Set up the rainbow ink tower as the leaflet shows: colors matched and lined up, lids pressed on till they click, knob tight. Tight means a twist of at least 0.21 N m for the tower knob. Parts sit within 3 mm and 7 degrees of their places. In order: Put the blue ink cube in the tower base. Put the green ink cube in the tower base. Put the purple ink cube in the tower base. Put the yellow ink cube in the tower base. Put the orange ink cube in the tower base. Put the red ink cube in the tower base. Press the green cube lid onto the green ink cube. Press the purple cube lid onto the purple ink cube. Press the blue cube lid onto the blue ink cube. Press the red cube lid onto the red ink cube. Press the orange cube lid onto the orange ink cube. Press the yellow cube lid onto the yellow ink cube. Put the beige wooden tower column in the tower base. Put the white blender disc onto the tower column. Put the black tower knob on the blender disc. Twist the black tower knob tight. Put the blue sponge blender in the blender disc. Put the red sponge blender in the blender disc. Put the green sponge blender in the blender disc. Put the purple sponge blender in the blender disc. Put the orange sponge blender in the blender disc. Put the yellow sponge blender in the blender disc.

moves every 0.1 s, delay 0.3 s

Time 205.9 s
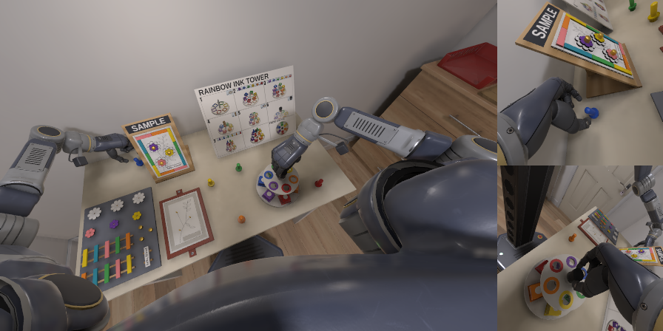C561 R531632316498600497418497442014t513526624i517564626m507545569r490542562l478541556e614575292 L377648340504600504430505429025t516481625i515426625m506457574r490460566l478461560e383585253 E485560

Rt492500500i509500500
Rt486504500i514496500
Rt486507500i514493500
Rt492509499i508492499
Rt501510499i500490498
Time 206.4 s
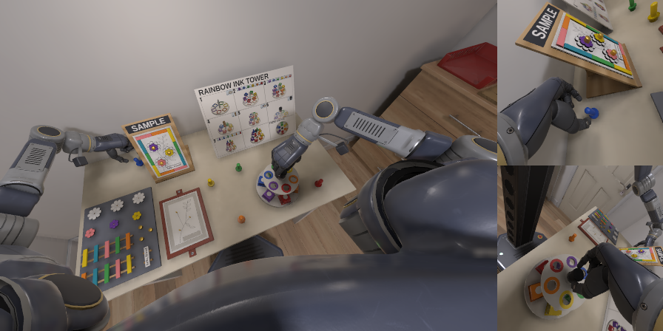C561 R531632316498600497418497442019t511523624i519569625m507545569r490542562l478541556e614575292 L377648340504600504430505429025t516481625i515426625m506457574r490460566l478461560e383585253 E485560

Rt508512499i494488497
Rt510512499i493488497
Rt511508500i494492498
Rt511508499i494492497
Rt512508498i493492496
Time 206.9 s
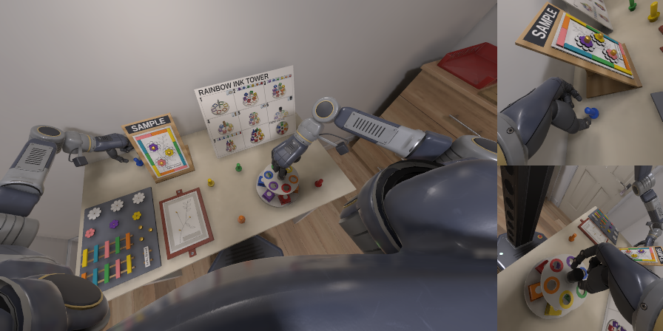C561 R531632316498600497418497442004t500532624i530558624m507545569r490542562l478541556e614575292 L377648340504600504430505429025t516481625i515426625m506457574r490460566l478461560e383585252 E485560

Rt512509498i493492496
Rt513510497i493492496
Rt513511497i494491496
Rt513512496i495490496
Ri496488496
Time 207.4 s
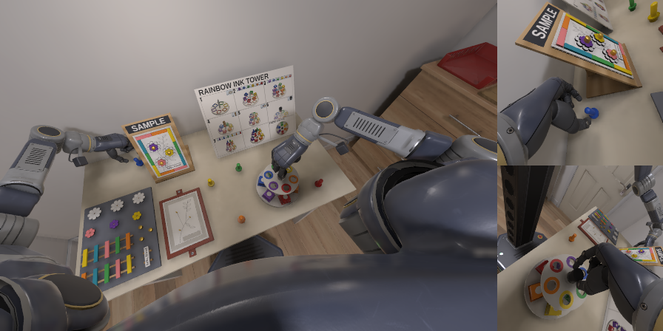C561 R531632316498600497418497442009t503529624i525561625m507545569r490542562l478541556e614575292 L377648340504600504430505429025t516481625i515426625m506457574r490460566l478461560e383585253 E485560

Rt509514496
Rt503499500i498502500
Rt501496500i499505500
Rt499497500i501504500
Rt493499500i506502500
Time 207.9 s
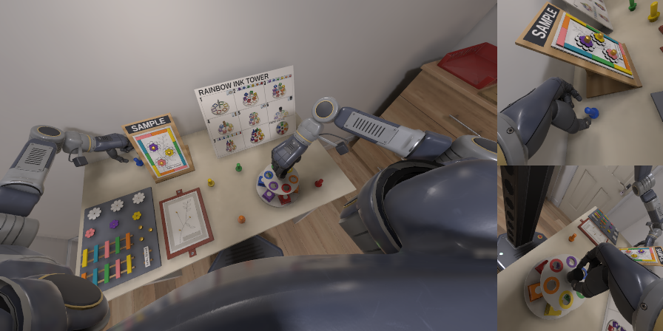C561 R531632316498600497418497442014t514526624i516565625m507545569r490542562l478541556e614575292 L377648340504600504430505429025t516481625i515426625m506457574r490460566l478461560e383585252 E485560

Rt487503500i512498500
Rt485507500i515494500
Rt489508500i511492500
Rt497509499i503491499
Rt506511499i496489498
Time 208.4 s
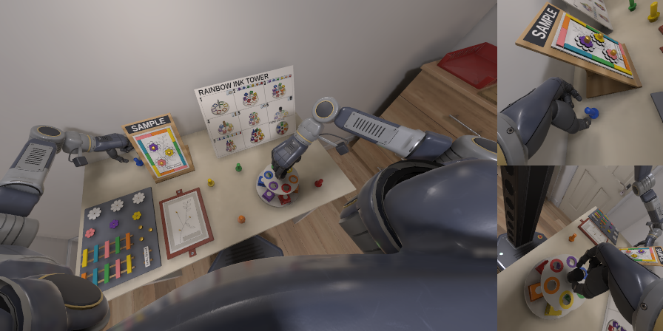C561 R531632316498600497418497442018t508523624i522569625m507545569r490542562l478541556e614575292 L377648340504600504430505429025t516481625i515426625m506457574r490460566l478461560e383585253 E485560

Rt510513498i492487496
Rt511508499i494491497
Rt511508499
Rt512508499i494492497
Rt512509498i493492496
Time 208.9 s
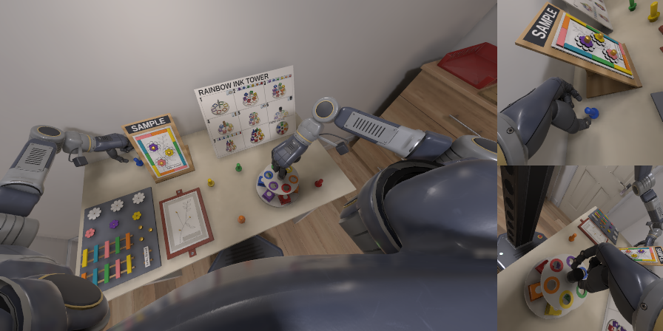C561 R531632316498600497418497442004t500533624i530558625m507545569r490542562l478541556e614575292 L377648340504600504430505429025t516481625i515426625m506457574r490460566l478461560e383585252 E485560

Rt513509497i493492496
Rt513511497i493491496
Rt512512496i494490496
Rt511513496i495489496
Rt509514496
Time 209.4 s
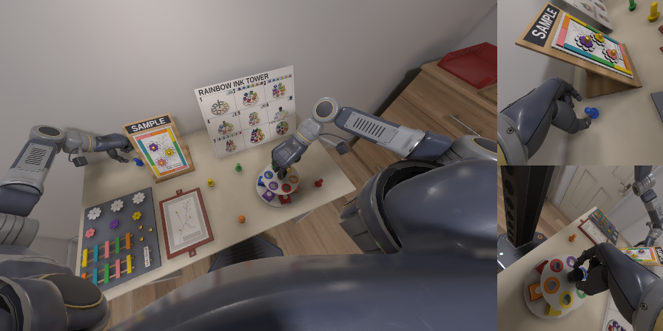C561 R531632316498600497418497442010t505529624i524562625m507545569r490542562l478541556e614575292 L377648340504600504430505429025t516481625i515426625m506457574r490460566l478461560e383585253 E485560

Rt504500500i498501500
Rt502497500i499504500
Rt501496500i499504500
Rt497498500i504503500
Rt490501500i510499500
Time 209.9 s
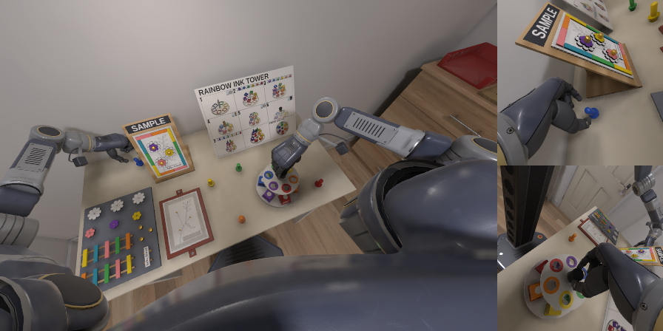C561 R531632316498600497418497442014t514526624i516565625m507545569r490542562l478541556e614575292 L377648340504600504430505429025t516481625i515426625m506457574r490460566l478461560e383585252 E485560

Rt485505500i514495500
Rt486508500i513493500
Rt493509499i506492499
Rt503511499i499490498
Rt509513499i493487497
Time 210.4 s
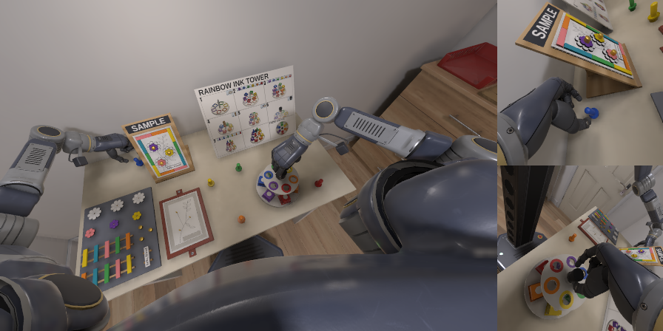C561 R531632316498600497418497442017t505524624i525567625m507545569r490542562l478541556e614575292 L377648340504600504430505429025t516481625i515426625m506457574r490460566l478461560e383585253 E485560

Rt512509500
Ri494492498
Rt511508499i494492497
Rt512508498i494492496
Rt513509497i494492496
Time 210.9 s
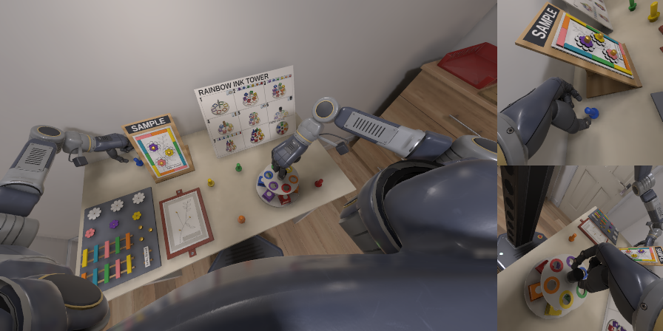C561 R531632316498600497418497442004t500533624i529558625m507545569r490542562l478541556e614575292 L377648340504600504430505429025t516481625i515426625m506457574r490460566l478461560e383585252 E485560

Rt513510497i493491496
Rt513511497i493491496
Rt512512496i494489496
R501500499t510514496
Rt505501500i497501500
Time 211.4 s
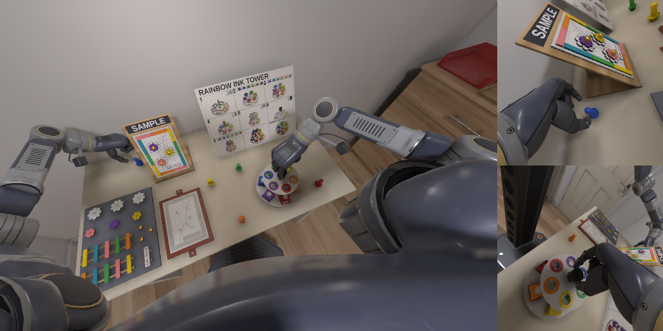C561 R531632316498600497418497442010t506528624i524562625m507545569r490542562l478541556e614575292 L377648340504600504430505429025t516481625i515426625m506457574r490460566l478461560e384585252 E485560

Rt503499500i499503500
Rt502496500i499505500
Rt499497500i501503500
Rt492499500i507501500
Rt486504500i513496500
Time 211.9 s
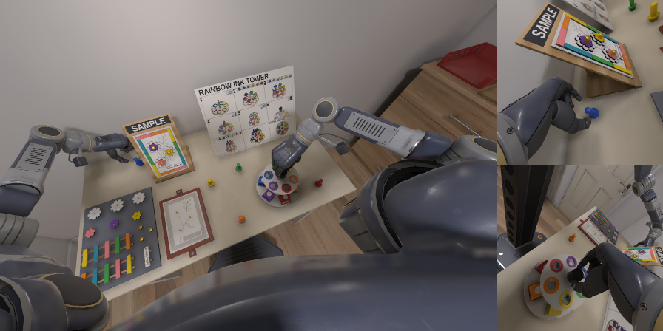C561 R531632316498600497418497442015t514525624i516566625m507545569r490542562l478541556e614575292 L377648340504600504430505429025t516481625i515426625m506457574r490460566l478461560e383585252 E485560

Rt485508500i514493500
Rt491509499i509492499
Rt500510499i502491499
Rt507512499i495489498
Rt510512499i493488497
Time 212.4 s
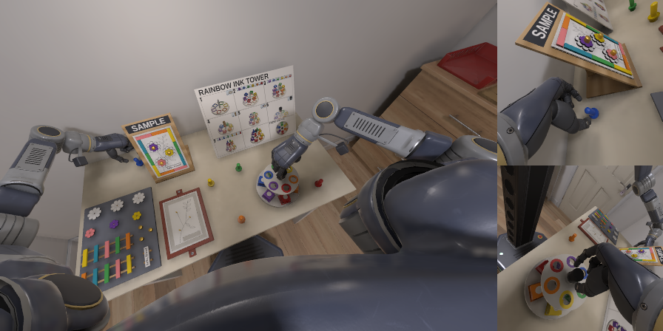C561 R531632316498600497418497442014t501526625i528566626m507545569r490542562l478541556e614575292 L377648340504600504430505429025t516481625i515426625m506457574r490460566l478461560e383585253 E485560

Rt511508499i494491497
Rt511508499i494492497
Rt512508499
Rt513509498i494492496
Rt513510497i493491496
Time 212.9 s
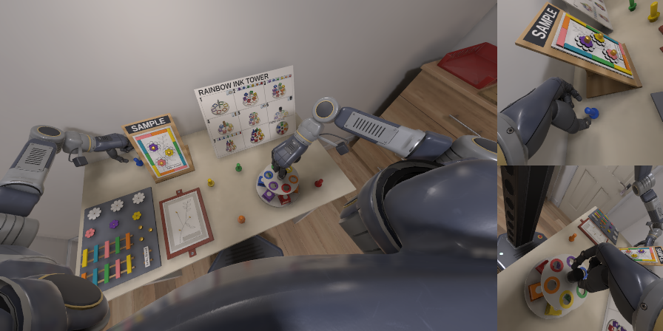C561 R531632316498600497418497442004t500532624i529558625m507545569r490542562l478541556e614575292 L377648340504600504430505429025t516481625i515426625m506457574r490460566l478461560e383585253 E485560

Rt513511497i493491496
Rt512512496i494490496
Rt511513496i496489496
hold
Rt503499500i497501500
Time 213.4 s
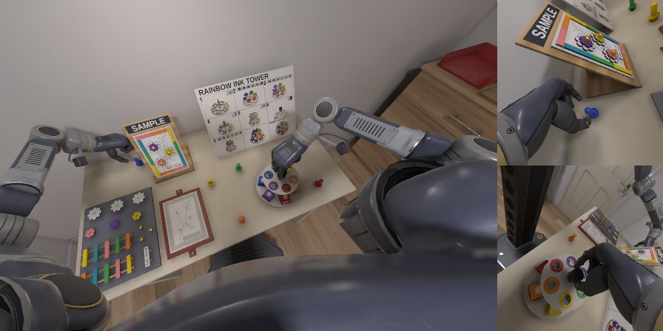C561 R531632316498600497418497442012t507527624i521563626m507545569r490542562l478541556e614575292 L377648340504600504430505429025t516481625i515426625m506457574r490460566l478461560e383585252 E485560

Rt502496500i499504500
Rt501496500i500504500
Rt496498500i505503500
Rt489502500i511499500
Rt484506500i514494500
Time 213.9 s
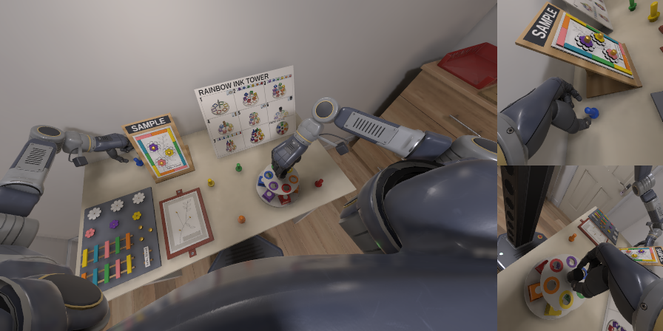C561 R531632316498600497418497442016t514524624i515566626m507545569r490542562l478541556e614575292 L377648340504600504430505429025t516481625i515426625m506457574r490460566l478461560e383585252 E485560

Rt487508500i512492500
Rt495509499i504491499
Rt505512499i497489498
Rt510513498i493488496
Rt512509499i494491497
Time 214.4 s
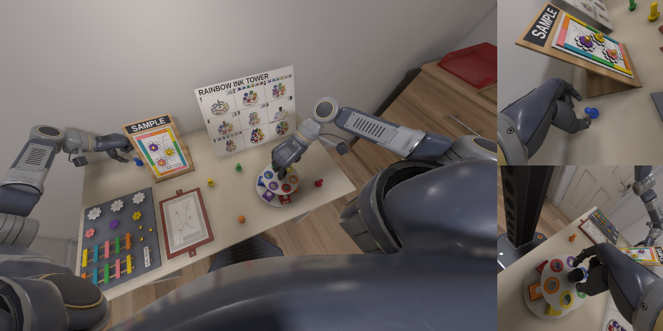C561 R531632316498600497418497442012t499527624i530564626m507545569r490542562l478541556e614575292 L377648340504600504430505429025t516481625i515426625m506457574r490460566l478461560e383585253 E485560

hold
Rt511508499i494492497
Rt512508498i494492496
Rt513509498i493492496
Rt513510497i493491496
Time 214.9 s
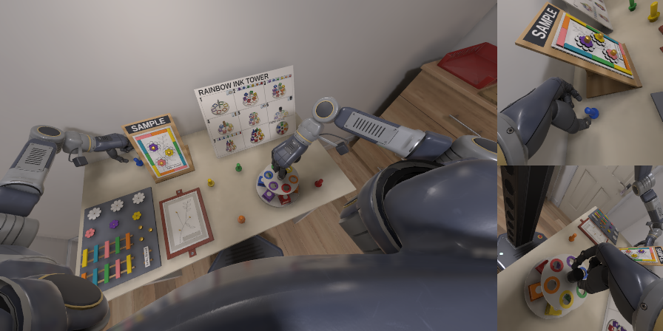C561 R531632316498600497418497442005t501532624i529558625m507545569r490542562l478541556e614575292 L377648340504600504430505429025t516481625i515426625m506457574r490460566l478461560e383585252 E485560

Rt513511497i494490496
Rt512513496i495489496
Ri496488496
Rt504500500i496501500
Rt502498500i498503500
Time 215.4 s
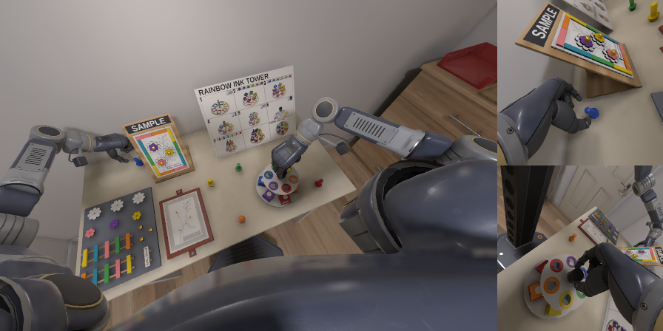C561 R531632316498600497418497442012t509527624i521563625m507545569r490542562l478541556e614575292 L377648340504600504430505429025t516481625i515426625m506457574r490460566l478461560e383585252 E485560

Rt502496500i500504500
Rt498497500i503503500
Rt491500500i509500500
Rt486505500i514496500
Rt486508500i514493500
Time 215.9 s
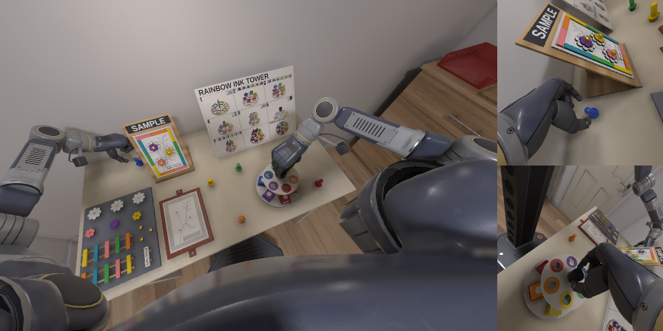C561 R531632316498600497418497442017t514524624i515567625m507545569r490542562l478541556e614575292 L377648340504600504430505429025t516481625i515426625m506457574r490460566l478461560e383585252 E485560

Rt492509499i508492499
Rt501510499i500490498
Rt508512499i494488497
Rt510512499i492488497
Rt511508500i494492498
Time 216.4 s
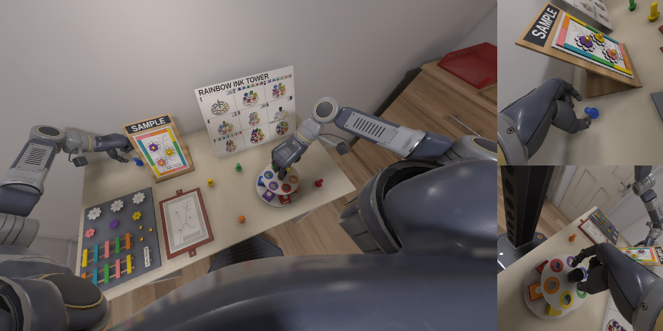C561 R531632316498600497418497442009t499529624i532562625m507545569r490542562l478541556e614575292 L377648340504600504430505429025t516481625i515426625m506457574r490460566l478461560e383585253 E485560

Rt511508499i494492497
Rt512508498i494492496
Rt513509497i494492496
Rt513510497i493492496
Rt513511497i494491496
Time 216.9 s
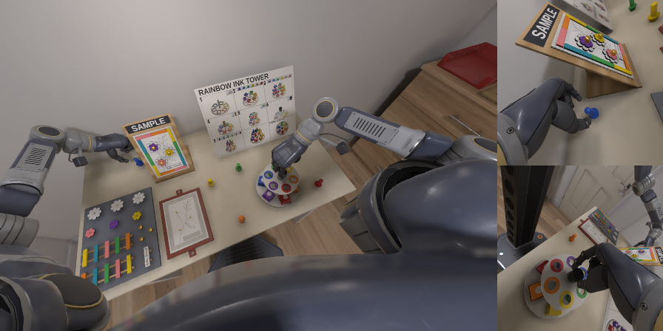C561 R531632316498600497418497442005t501531624i528559625m507545569r490542562l478541556e614575292 L377648340504600504430505429025t516481625i515426625m506457574r490460566l478461560e383585253 E485560

Rt512512496i494490496
Rt511513496i496489496
hold
R501500499t503499500i498502500
Rt501496500i499505500
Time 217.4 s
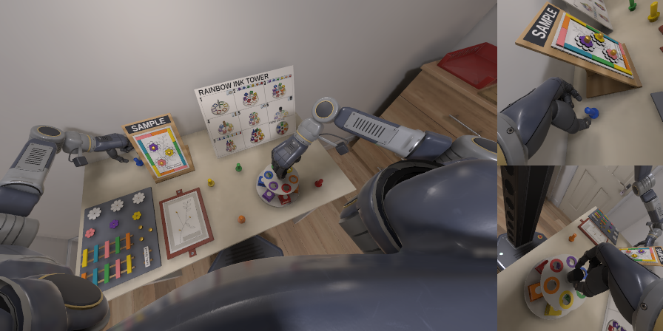C561 R531632316498600497418497442013t510527624i520564625m507545569r490542562l478541556e614575292 L377648340504600504430505429025t516481625i515426625m506457574r490460566l478461560e383585253 E485560

Rt499496500i500504500
Rt494499500i506502500
Rt487503500i512497500
Rt485507500i515493500
Rt489508500i511492500
